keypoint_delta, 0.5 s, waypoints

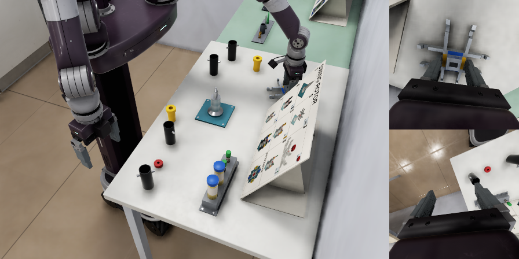R -261 679 578, 0 100 0, 55 0 84, 94. L 347 891 1062, 0 100 0, -6 0 100, 56. Base. Camera 920, -2 73 69, 100 3 0

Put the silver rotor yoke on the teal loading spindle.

L500500500503500444497500556 B500500500
